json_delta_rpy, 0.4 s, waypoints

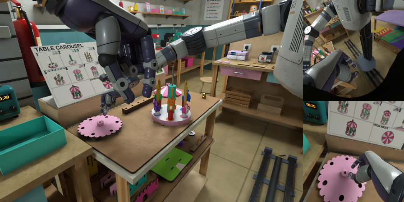R 764 -116 90, 22 31 -93, 81 -59 0, 6, tips 15 32 124, 16 62 125, 6 44 74, -10 40 66, -22 39 60. L 402 319 385, -29 17 -94, 50 87 0, 6, tips 15 -32 124, 15 -62 125, 7 -43 74, -10 -40 66, -21 -39 59. Base. Camera 307 540 471, 29 -87 -39, -95 -32 0

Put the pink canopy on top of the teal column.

{"right": {"position": {"x": 5.0, "y": 6.3, "z": -19.1}, "rotation": {"roll": 0.0, "pitch": -0.1, "yaw": 0.2}, "grip": 0.18, "thumb": {"thumb_x": 0.0, "thumb_y": -12.0, "thumb_z": 0.0}, "index": {"index_x": -1.0, "index_y": 12.5, "index_z": 0.0}, "middle": {"middle_x": 0.0, "middle_y": 0.1, "middle_z": 0.0}, "ring": {"ring_x": 0.0, "ring_y": 0.7, "ring_z": -0.1}, "little": {"little_x": 0.2, "little_y": 0.0, "little_z": 0.0}}, "left": {"position": {"x": 0.0, "y": 0.1, "z": 0.0}, "thumb": {"thumb_x": -0.1, "thumb_y": 0.6, "thumb_z": -0.2}, "index": {"index_x": -0.2, "index_y": 0.2, "index_z": 0.0}, "middle": {"middle_x": -0.1, "middle_y": -0.2, "middle_z": -0.1}, "ring": {"ring_x": -0.1, "ring_y": 0.0, "ring_z": 0.1}, "little": {"little_x": -0.6, "little_y": -0.1, "little_z": -0.1}}, "base": {"forward": 0.0, "left": -0.1, "turn_left": 0.0}}
